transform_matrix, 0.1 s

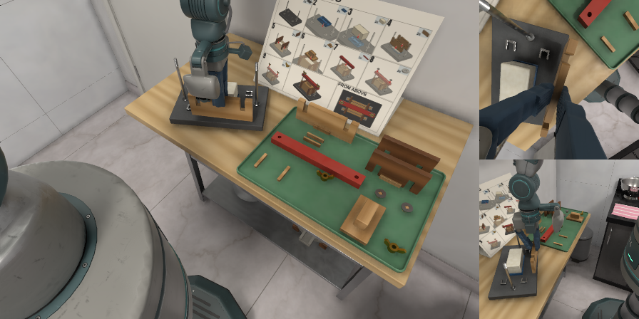R 528 20 911, -2 -1 -100, -97 -23 2, 11. Camera 47 -293 1412, 53 29 -80, 43 -90 -5
matrix: 0.226 -0.974 -0.019 0.528 -0.974 -0.226 -0.006 0.020 0.002 0.020 -1.000 0.911; gripper: 0.011

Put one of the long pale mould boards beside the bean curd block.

matrix: 0.259 -0.966 -0.019 0.543 -0.966 -0.259 -0.008 0.041 0.002 0.020 -1.000 0.908; gripper: 0.000
